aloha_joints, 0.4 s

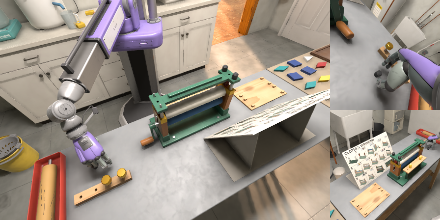R joints 10 78 166 33 -57 -62, 752 -30 42, 0 1 -100, 78 62 1, 42, tips 15 19 122, 24 76 123, 6 76 123, -9 31 78, -18 32 70. Torso joints 654. Base. Camera 991 240 586, -65 -4 -76, 2 100 -7
[0.180, 1.367, 0.166, 0.582, -0.989, -1.086, 0.45, 0.015, 0.019, 0.122, 0.024, 0.076, 0.123, 0.006, 0.076, 0.123, -0.009, 0.031, 0.078, -0.018, 0.032, 0.070, 0.654, 0.000, 0.000, 0.000]

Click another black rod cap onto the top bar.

[0.179, 1.357, 0.166, 0.584, -0.979, -1.091, 0.45, 0.015, 0.019, 0.122, 0.024, 0.076, 0.123, 0.006, 0.077, 0.123, -0.009, 0.031, 0.078, -0.018, 0.032, 0.071, 0.654, 0.000, 0.000, 0.000]
